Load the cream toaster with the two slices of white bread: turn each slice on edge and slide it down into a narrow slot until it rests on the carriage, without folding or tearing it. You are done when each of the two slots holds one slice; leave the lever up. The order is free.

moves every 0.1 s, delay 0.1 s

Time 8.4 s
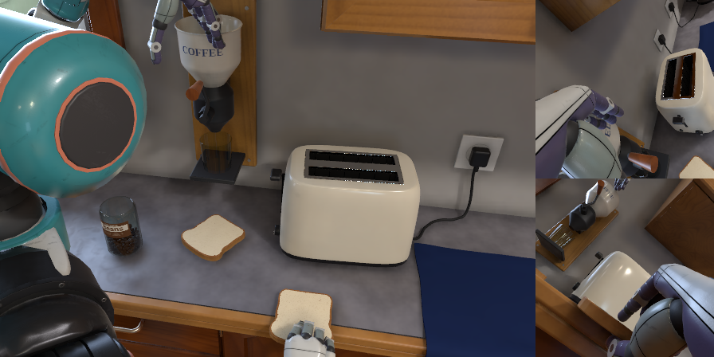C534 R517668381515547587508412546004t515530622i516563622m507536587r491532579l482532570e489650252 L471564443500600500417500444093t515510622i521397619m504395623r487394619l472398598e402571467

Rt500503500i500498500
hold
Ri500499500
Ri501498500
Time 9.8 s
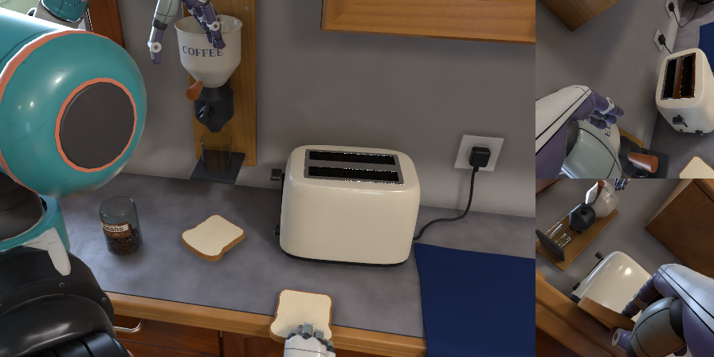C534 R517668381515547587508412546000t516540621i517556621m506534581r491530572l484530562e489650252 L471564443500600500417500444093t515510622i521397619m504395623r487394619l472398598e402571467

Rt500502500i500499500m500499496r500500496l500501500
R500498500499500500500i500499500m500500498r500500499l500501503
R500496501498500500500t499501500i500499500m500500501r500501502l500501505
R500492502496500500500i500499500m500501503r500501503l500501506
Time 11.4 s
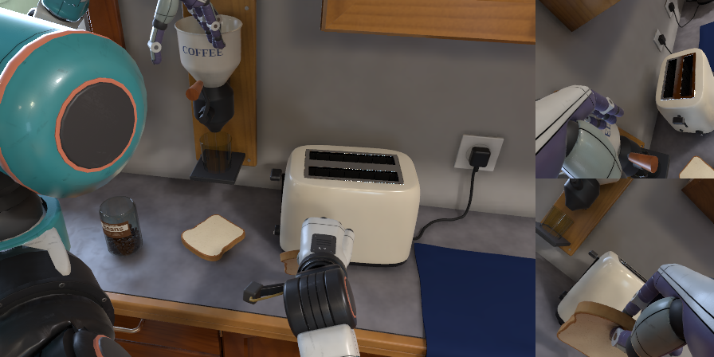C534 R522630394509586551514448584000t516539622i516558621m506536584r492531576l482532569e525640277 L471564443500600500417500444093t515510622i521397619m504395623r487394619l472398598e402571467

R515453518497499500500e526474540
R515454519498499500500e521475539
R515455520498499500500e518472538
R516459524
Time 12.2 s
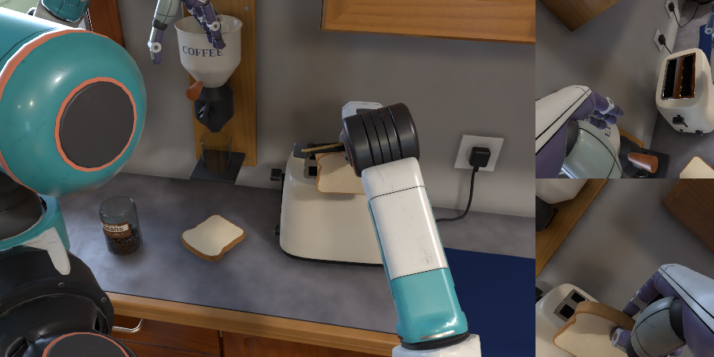C534 R536594415506590544512456589000t516539622i516558621m506536585r492531577l482532569e543616311 L471564443500600500417500444093t515510622i521397619m504395623r487394619l472398598e402571467

R513498544500502500500i500499500
R511502541i500499500e496488529
R510503537501502499500i500499500e497487522
R509503529i500499500e497490517
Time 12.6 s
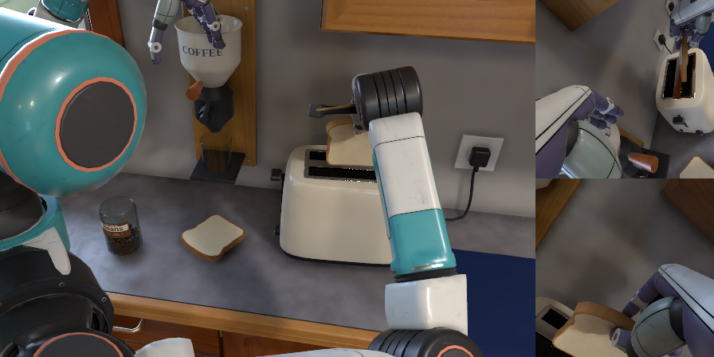C534 R542593434506590542514457589000t516539622i516558621m506536585r492531577l482532569e542609326 L471564443500600500417500444093t515510622i521397619m504395623r487394619l472398598e402571467

R506502521501502499500i500499500e498491512
R504502514i500499500e500491506
R502501508i500499500e501492501
R501500503i500499500e501496499
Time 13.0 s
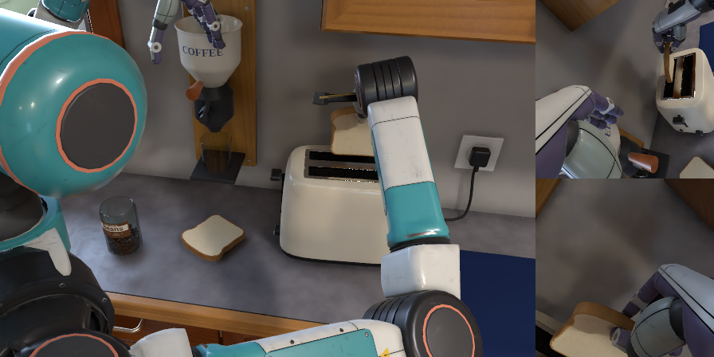C534 R545594443508590543516457589000t516539622i516558621m506536585r492531577l482532569e541604332 L471564443500600500417500444093t515510622i521397619m504395623r487394619l472398598e402571467

Ri500499500
Ri500499500
Ri500499500
Ri500499500
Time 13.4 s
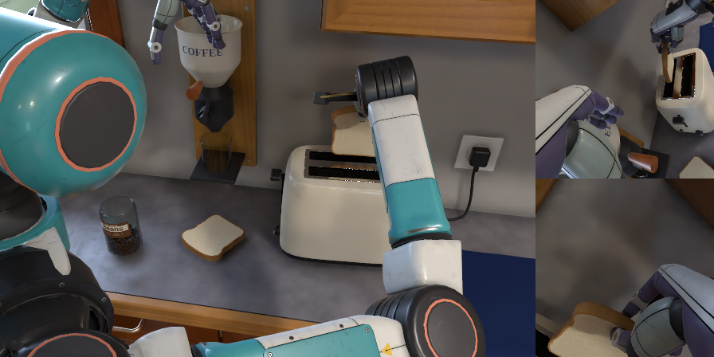C534 R546594445508590543516456589000t516539622i516558621m506536585r492531577l482532569e542603332 L471564443500600500417500444093t515510622i521397619m504395623r487394619l472398598e402571467

Ri500499500
Ri500499500
R499499499i500499500
Ri500499500
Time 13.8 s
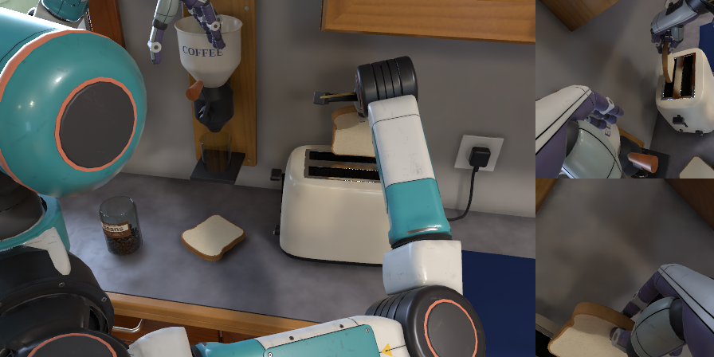C534 R546594445508590543516456588000t516539622i516558621m506536585r492531577l482532569e542603332 L471564443500600500417500444093t515510622i521397619m504395623r487394619l472398598e402571467

Ri500499500
Ri500499500
Ri500499500
Ri500499500
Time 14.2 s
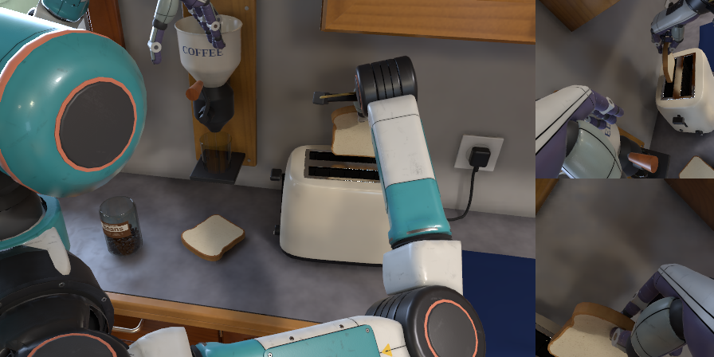C534 R546594445508590543516456589000t516539622i516558621m506536585r492531577l482532569e542603332 L471564443500600500417500444093t515510622i521397619m504395623r487394619l472398598e402571467

Ri500499500
Ri500499500
Ri500499500
Ri500499500
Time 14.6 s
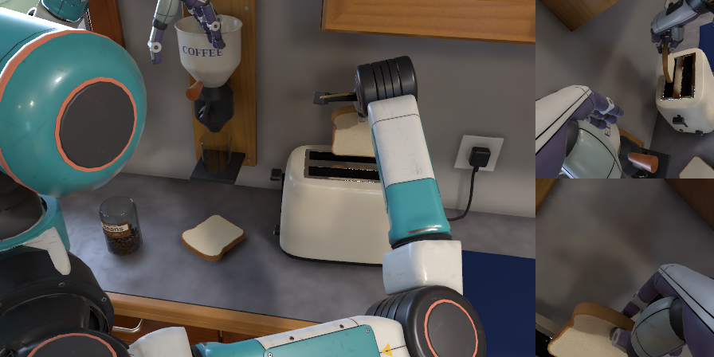C534 R546594445508590543516456589000t516539622i516558621m506536585r492531577l482532569e542603332 L471564443500600500417500444093t515510622i521397619m504395623r487394619l472398598e402571467

Ri500499500
Ri500499500
Ri500499500
Ri500499500
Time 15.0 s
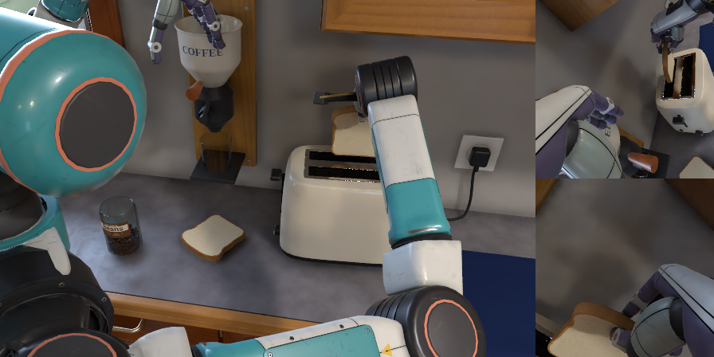C534 R546594445508590543516456589000t516539622i516558621m506536585r492531577l482532569e542603332 L471564443500600500417500444093t515510622i521397619m504395623r487394619l472398598e402571467

Ri500499500
Ri500499500
Ri500499500
Ri500499500
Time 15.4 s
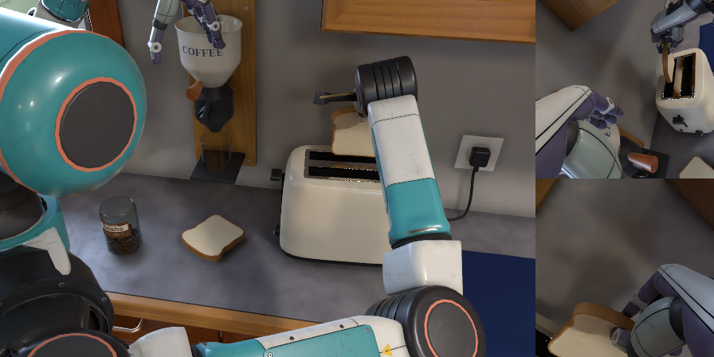C534 R546594445508590543516456589000t516539622i516558621m506536585r492531577l482532569e542603332 L471564443500600500417500444093t515510622i521397619m504395623r487394619l472398598e402571467

Ri500499500
R498500500500501499500i500499500
R496502501500501497500i500499500
R494507501500501495500i500499500e502497497
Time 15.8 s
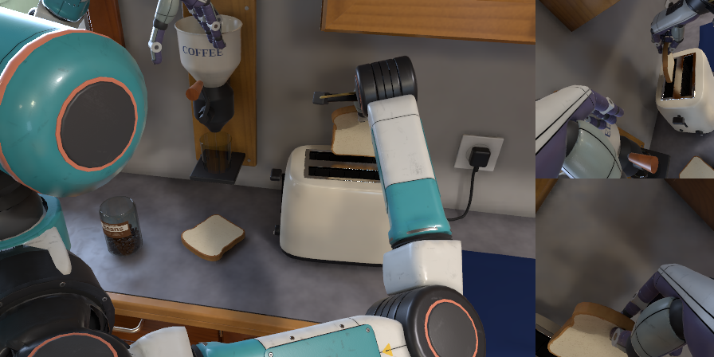C534 R546594445509590543516456588000t516539622i516558621m506536585r492531577l482532569e542603332 L471564443500600500417500444093t515510622i521397619m504395623r487394619l472398598e402571467

R495513502499501495500i500499500e503496495
R498517503496501498500i500499500e501496500
R499518504494501501500i500499500
R499515505492500502500i500499500
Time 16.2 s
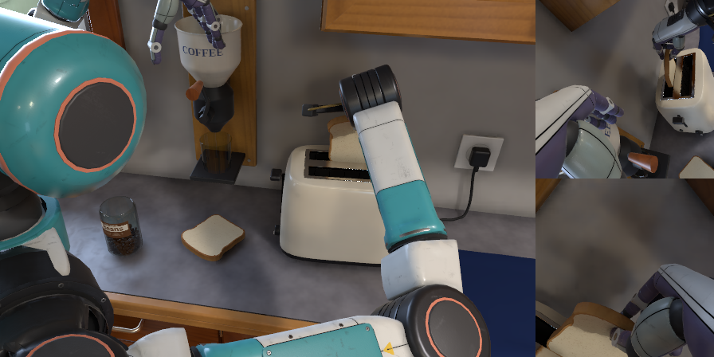C534 R544600445515590540515458589000t516539622i516558621m506536585r492531577l482532569e542602331 L471564443500600500417500444093t515510622i521397619m504395623r487394619l472398598e402571467

R500513505491500502500i500499500
R500511505491501501500i500499500
R501510504491501501500i500499500
R500509504491501502500i500499500
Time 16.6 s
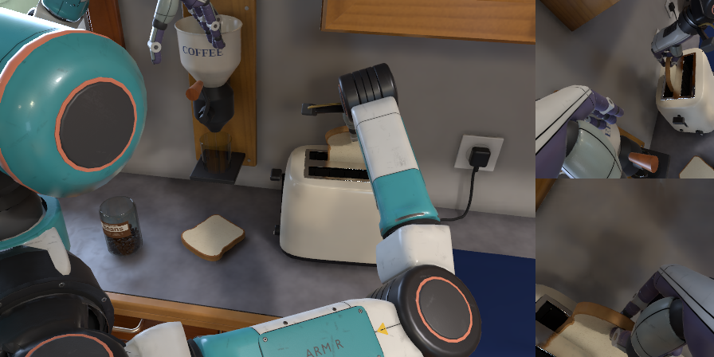C534 R544606447512595530517469593000t516539622i516558621m506536585r492531577l482532569e541600336 L471564443500600500417500444093t515510622i521397619m504395623r487394619l472398598e402571467

R500509504492501502500i500499500e497487511
R500509504492500501500i500499500e497486510
R501510504491500501500i500499500e496485510
R501510504491501502500i500499500e494488512
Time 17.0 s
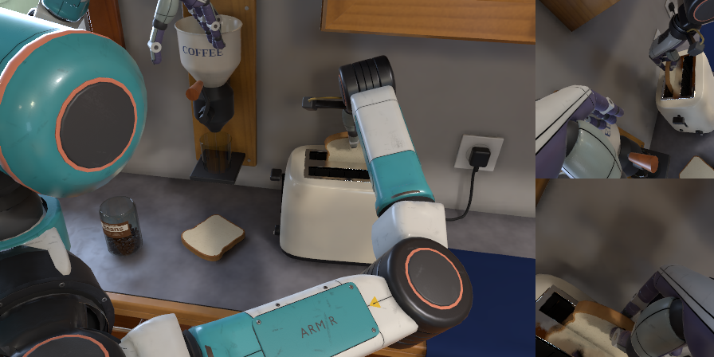C534 R544611449510598515518483597000t516539622i516558621m506536585r492531577l482532569e539595341 L471564443500600500417500444093t515510622i521397619m504395623r487394619l472398598e402571467

R500508504493501502500i500499500e495488511
R500505503495500501500i500499500e496491508
R500502501497500500500i500499500e498492504
Ri500499500
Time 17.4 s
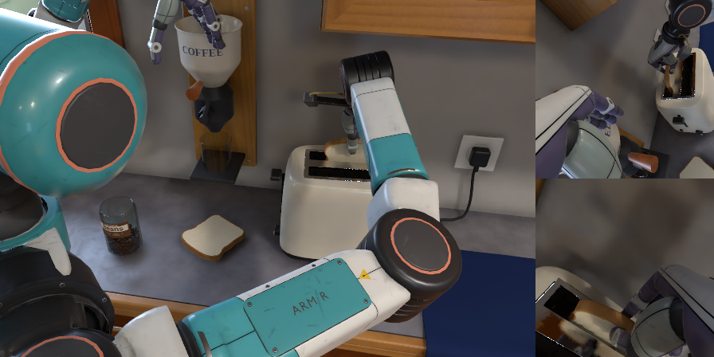C534 R545615450507600505519494598000t516539622i516558621m506536585r492531577l482532569e537590345 L471565443500600500417500444093t515510622i521397619m504395623r487394619l472398598e402571467

Ri500499500
Ri500499500
Ri500499500
Rt500501500i500501500
Rt499495500i499505501m500500501r500499500l500500501
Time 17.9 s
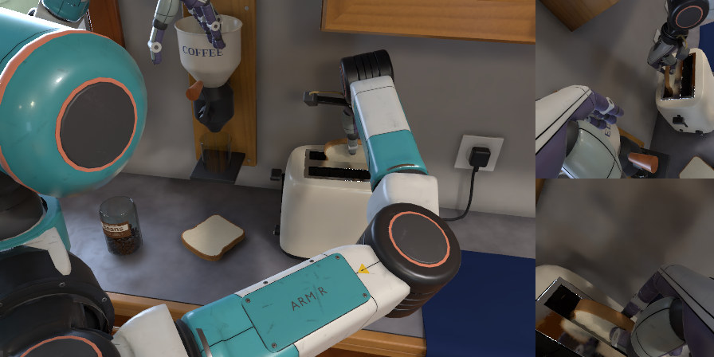C534 R545615450507600503519496598000t516539622i516558621m506536585r492531577l482532569e537589346 L471564443500600500417500444093t515510622i521397619m504395623r487394619l472398598e402571467

Rt499486500i499512501r500500501l500500502
Rt500481500i499516501m500500502
hold
hold
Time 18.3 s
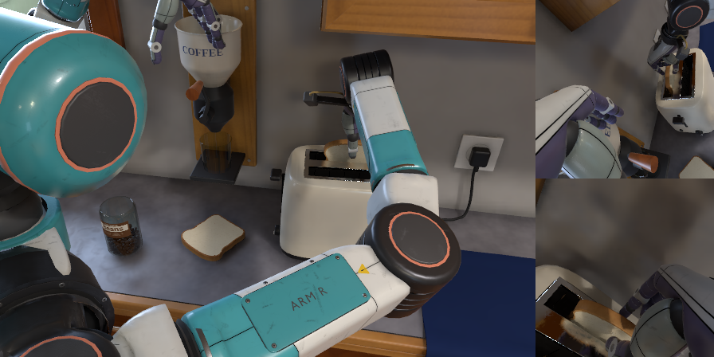C534 R545615450507600503519496598014t515525622i515572623m506536587r492531578l482532570e537589346 L471564443500600500417500444093t515510622i521397619m504395623r487394619l472398598e402571467

hold
hold
hold
hold
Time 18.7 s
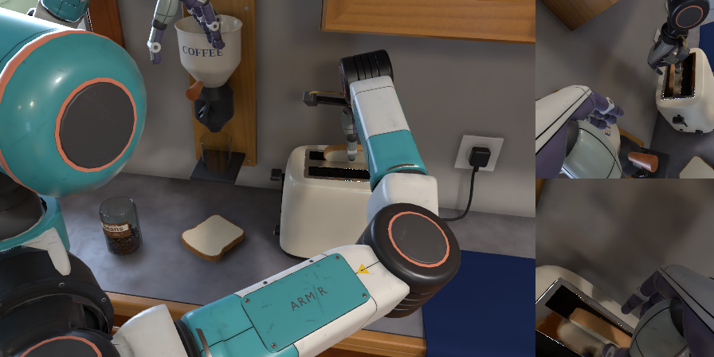C534 R544615450507600503519496598021t515520622i515575623m506536587r492532578l482532570e537589346 L470564442500600500417500444093t515510622i521397619m504395623r487394619l472398598e402571467

hold
R501497499501500500500
R500493498504500500500
R500488497507500501500
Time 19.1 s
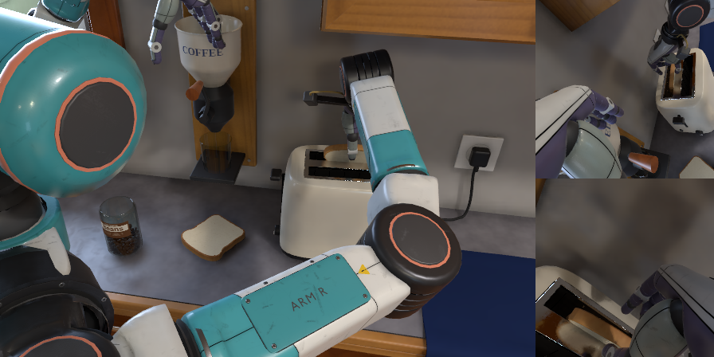C534 R545614450507600504519494598021t515519622i515575623m506536587r492532578l482532570e537589345 L471564443500600500417500444093t515510622i521397619m504395623r487394619l472398598e402571467

R499484494509499501500 L499499499
R497480484511499501500
R496480471511500502500
R496485458507500502500
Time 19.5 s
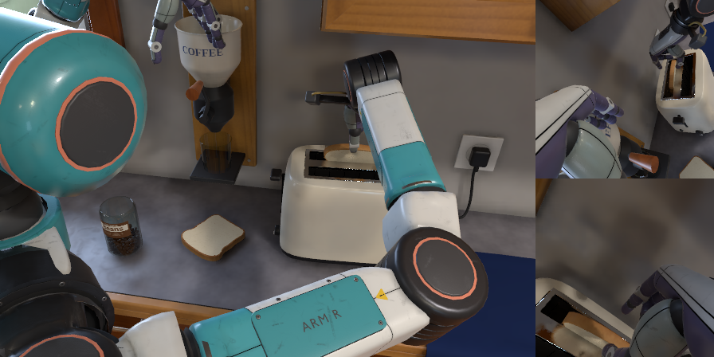C534 R544607446506598519519480596021t515519622i515575623m506536587r492532578l482532570e541590337 L471564443500600500417500444093t515510622i521397619m504395623r487394619l472398598e402571467

R495491450
R494495447
R492499447498500501500
R487503449497501502500
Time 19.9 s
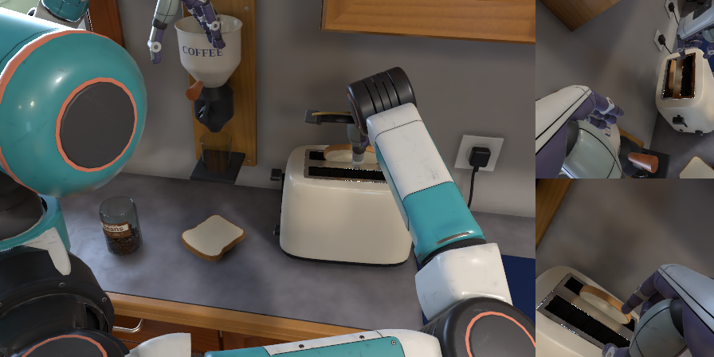C534 R542603427506597524519476595021t515519622i515575623m506536587r492532578l482532570e548593317 L471564443500600500417500444093t515510622i521397619m504395623r487394619l472398598e402571467

R480508453496503502500
R471516461496505501500
R464522470496507501500e499510488
R460527480495508502500
